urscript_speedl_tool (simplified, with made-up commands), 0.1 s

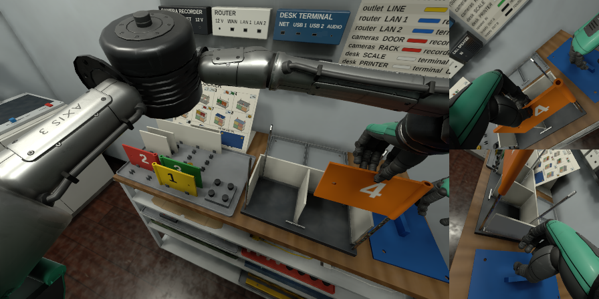R 500 421 226, 0 100 0, -70 0 71, 25, tips 15 27 124, 21 67 126, 4 67 125, -12 67 122, -27 70 109. L 304 283 243, 1 100 0, -45 1 -89, 1, tips 14 -36 125, 20 -52 126, 4 -53 124, -13 -50 122, -28 -50 109. Base. Head 15 40. Camera 613, -1 67 74, 100 1 0

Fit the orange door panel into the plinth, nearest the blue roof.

right: speedl(in_tool([0.000, 0.000, 0.000, 0.00, 0.00, 0.00]), a=5)
right: rq_move(191)
right: set_thumb([0.000, 0.000, 0.000])
right: set_index([0.000, 0.000, 0.000])
right: set_middle([0.000, 0.000, 0.000])
right: set_ring([0.000, 0.000, 0.000])
right: set_little([0.000, 0.000, 0.000])
left: speedl(in_tool([0.002, -0.001, 0.158, 0.00, 0.00, 0.00]), a=5)
left: rq_move(255)
left: set_thumb([0.000, 0.000, 0.000])
left: set_index([0.000, 0.000, 0.000])
left: set_middle([0.000, 0.000, 0.000])
left: set_ring([0.000, 0.000, 0.000])
left: set_little([0.000, 0.000, 0.000])
set_base([0.000, 0.000, 0.00])
set_head([0.00, 0.00])
